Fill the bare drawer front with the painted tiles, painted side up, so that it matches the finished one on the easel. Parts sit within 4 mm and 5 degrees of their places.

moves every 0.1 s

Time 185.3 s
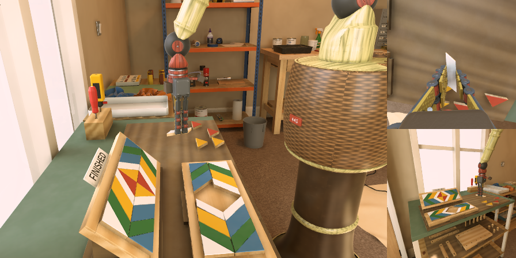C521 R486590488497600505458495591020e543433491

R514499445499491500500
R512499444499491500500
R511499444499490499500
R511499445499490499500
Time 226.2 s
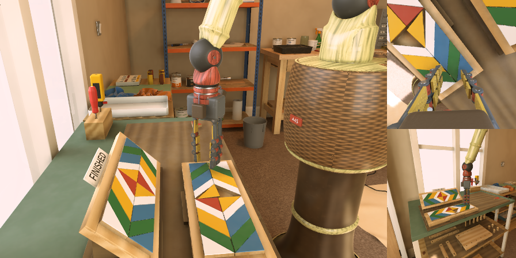C521 R505592436496600501412496548043e554432459

R498497560501489500500
R496497559501490501500
R497499559501490500500
R497500560501489500500
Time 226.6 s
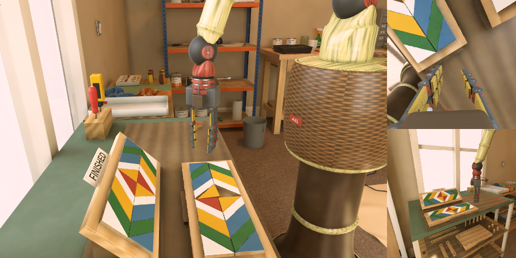C521 R503591459496600501406496535043e551430473

R497500562501489500500
R497497563501490500500
R498496564501490500500
R498497563501490501500
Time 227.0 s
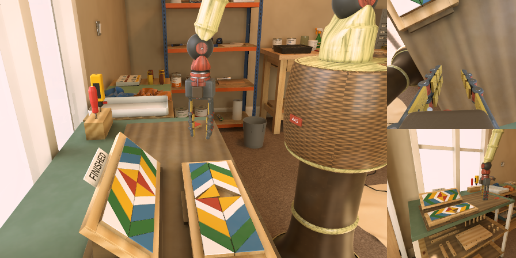C521 R502591483496600500402496520044e550429489

R498499563501489501500
R497499563501489500500
R497499563501490500500
R495499562501490500500
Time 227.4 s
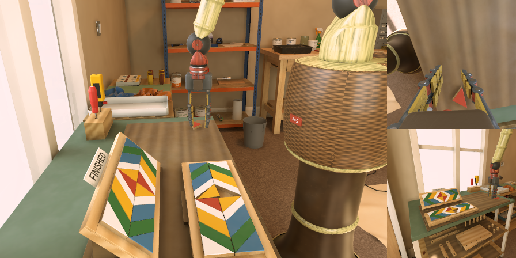C521 R500591508496600499400496505043e549429505

R495501556501490500500
R495505547501489500500
R497507534502491500500
R499508521502493500500
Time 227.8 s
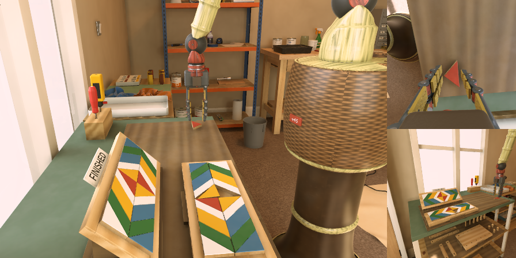C521 R499594527496600498400496491043e548432518

R500506509501496501500
R501503503
hold
hold
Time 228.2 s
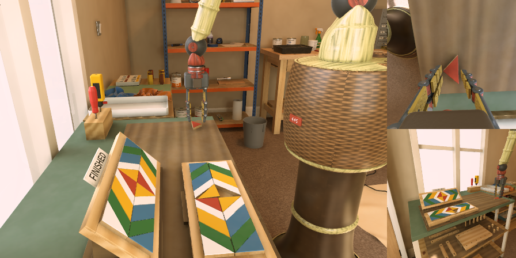C521 R498595530495600499401495488043e547434519

hold
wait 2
R501499498
R501498497
hold
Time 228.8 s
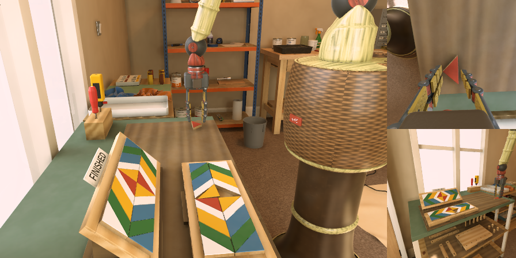C521 R498596529495600499401495488043e547434519

R501498499
hold
hold
R501502499
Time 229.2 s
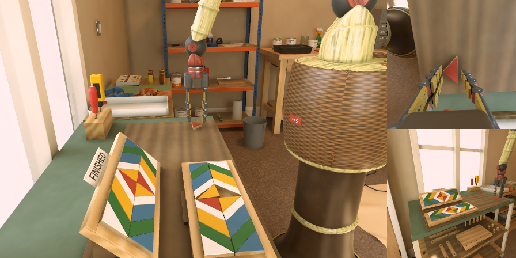C521 R498596529495600499401495488043e547434519

R501507499
R502508499
R501506500
R501503500
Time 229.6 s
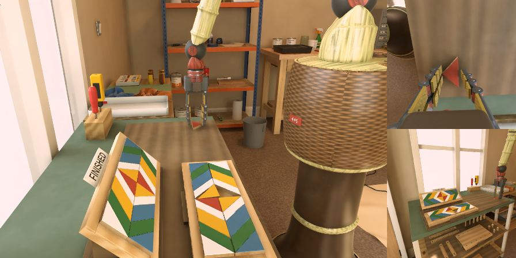C521 R498599529496600499401495488044e546437519

R502502500
hold
hold
R501498499500500500486
hold
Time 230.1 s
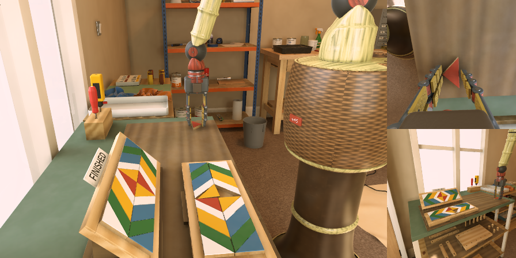C521 R498600529496600499401496488044e545437519

hold
hold
hold
hold
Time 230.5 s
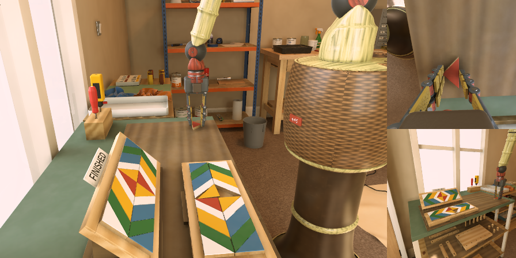C521 R498600529496600499401496488035e545437519

R502498500
hold
R502498500501500500494
R501498499
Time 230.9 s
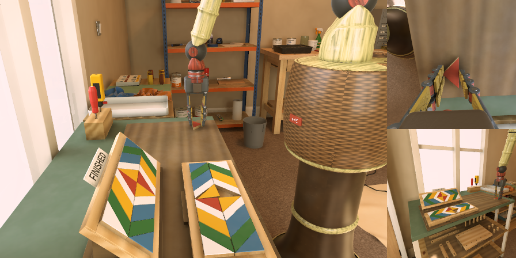C521 R498600529496600499401496488034e545437519

hold
hold
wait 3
R502493499
R502486496
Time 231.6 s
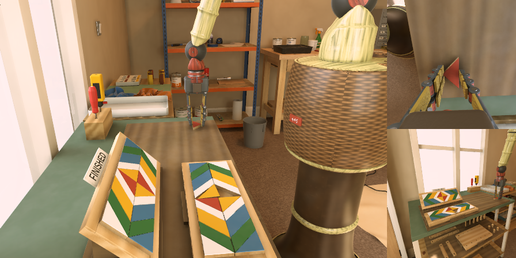C521 R498599529496600500401496488034e546437519

R504475488500505500500
R506468478500512500500
R508473463500519500500
R508485451499524500500
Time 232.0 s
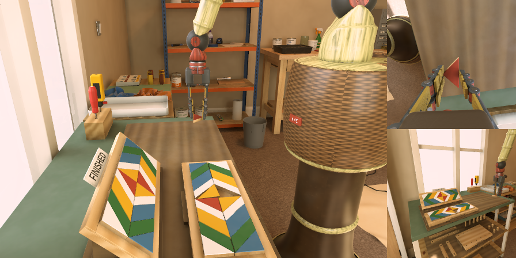C521 R500589521495600501400495503034e551428513

R507497443499527499500
R505501442499528500500
R505501442499529500500
R506500443499529500500
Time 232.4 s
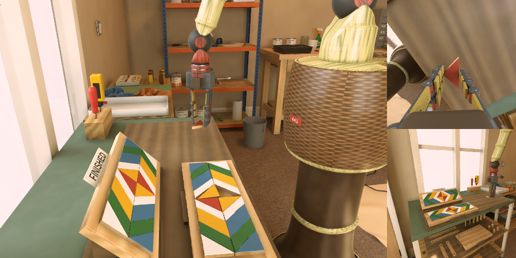C521 R502589500496600503408495540034e551426498

R507499444499528500500
R509500445499528500500
R509499445499528500500
R509497444499529500500
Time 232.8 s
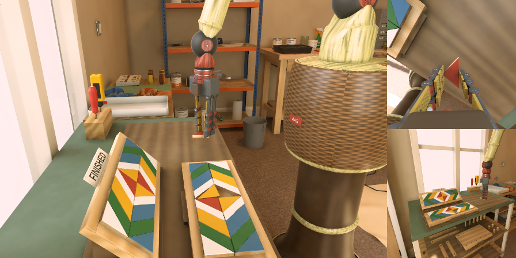C521 R506589480497600504431495572034e552426484

R507497442499528500500
R506498441499528500500
R506499442498528500500
R506499443498529500500
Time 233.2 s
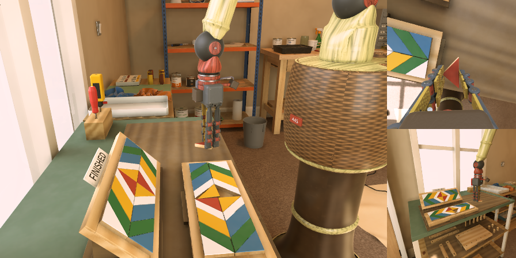C521 R510588457498600505464494593034e555427470

R507499442499529500500
R507499440499528500500
R506499441499528500500
R504499443499528500500
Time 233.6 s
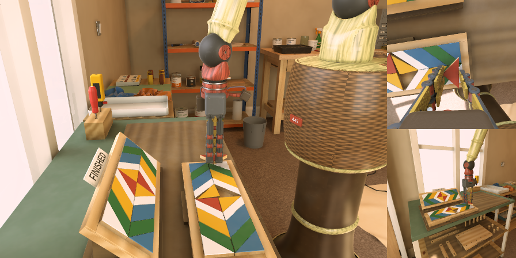C521 R514589434500600506503494600034e559429456

R506499445499529500500
R510500448498528500500
R510501453498528500500
R507502459499527500500
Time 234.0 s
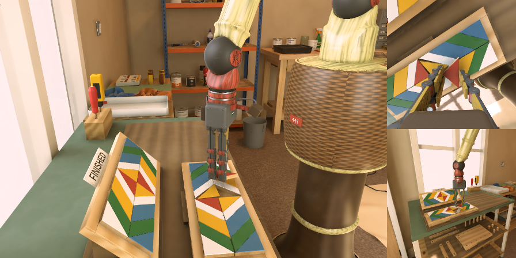C521 R519589413502600505541495591034e562433444

R504504472499521500500
R502505484499513501500
R501503494499506500500
hold
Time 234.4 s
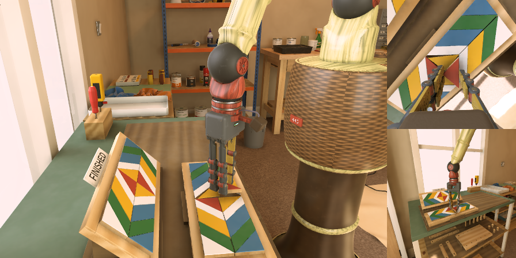C521 R521592404503600504559495580034e563436439

hold
hold
hold
hold
R500498502
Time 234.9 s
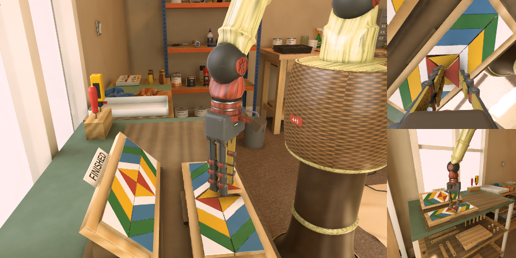C521 R521591404503600504560495580034e562437439

R500498503
hold
hold
hold
hold
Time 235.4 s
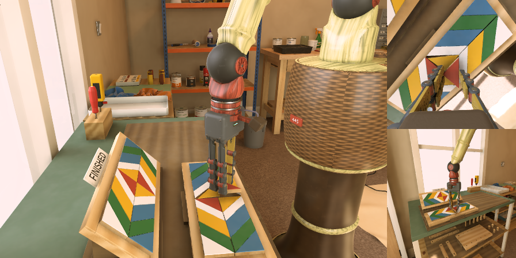C521 R521591404503600504560495580034e562436440

R502500501500501501500
R504502501
R504504501
R502504501
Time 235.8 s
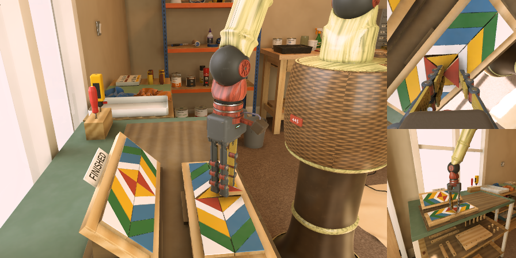C521 R522593404502600504560495580034e563437439

R501504502
R501503502
R500501502
R499499502
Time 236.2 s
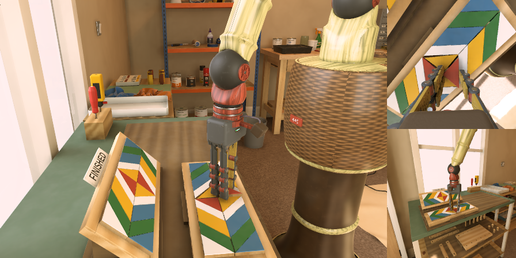C521 R522595404502600504560495580034e562438438

R498499502
R499499502
R500498502
hold
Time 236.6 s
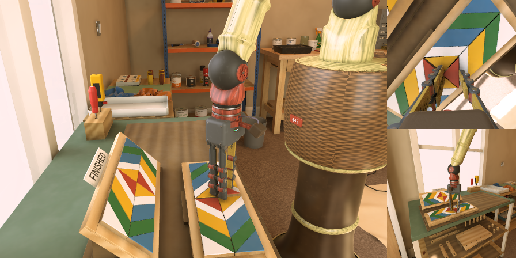C521 R521595405502600504560495580034e562439439

hold
hold
R500499501
R499499501
R499500501499501500500
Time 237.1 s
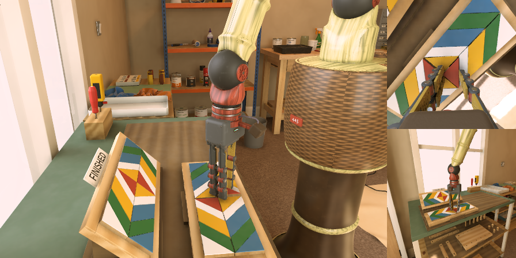C521 R521595405502600504560495580034e561439439

R499499501
hold
R500498501500500500500
hold
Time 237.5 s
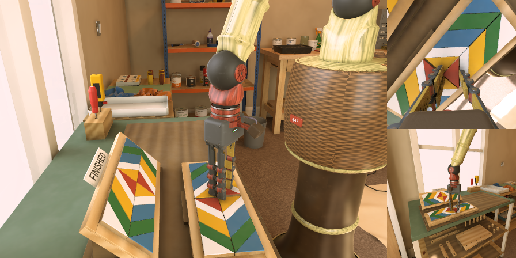C521 R520595405503600504561496579034e561439439

R501498501500500500514
R501498502500500500506
hold
hold
hold
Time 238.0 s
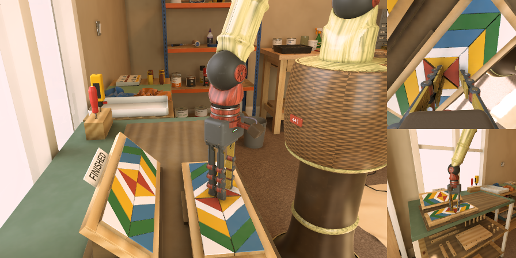C521 R520595405503600504561495579039e561439439

hold
hold
R501496501
R501492502
R501488502
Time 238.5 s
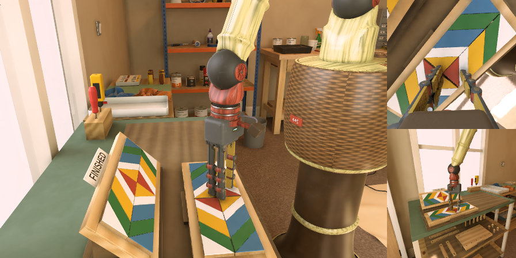C521 R520594405503600504561495579040e561438439

R502485501500500500540
R502477501500500500540
R502465502500500500540
R506453503500500500540
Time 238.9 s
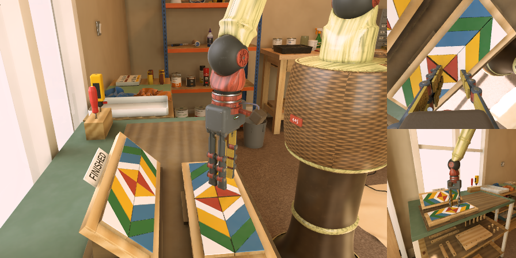C521 R521586405502600504561496579040e565432442

R514446502500500500540
R522450502500500500540
R528461502500500499540
R526476503501500499540
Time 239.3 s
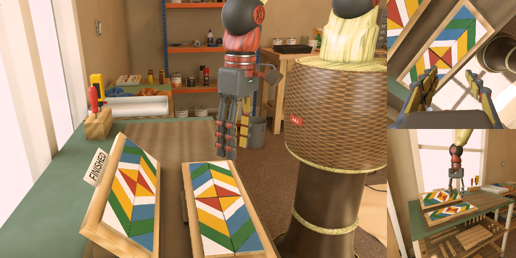C521 R528567406502600503561497579069e575417448

R520488503501500499540
R512495503501500499540
R505498502500500499540
R502498502500500499537
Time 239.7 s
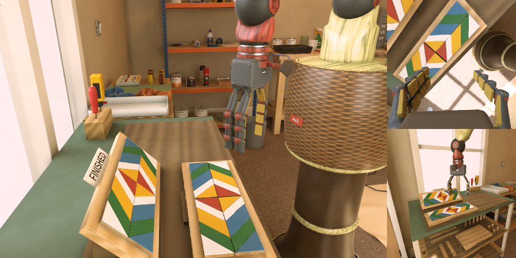C521 R534564406502600504561496579104e579414449

R501499502
R501498502500500500500
hold
hold
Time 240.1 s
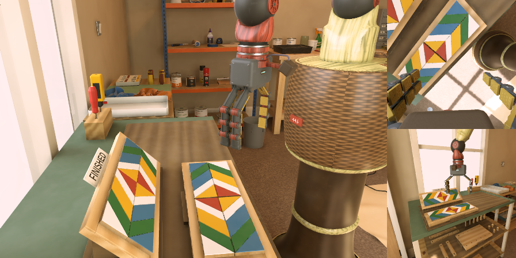C521 R534564406503600504561495579132e579414449

R501499501
hold
hold
hold
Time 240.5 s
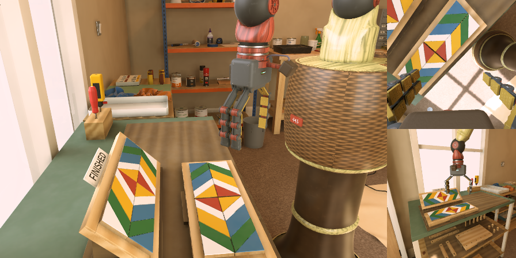C521 R534564406503600504561495579132e578414449

hold
hold
hold
hold
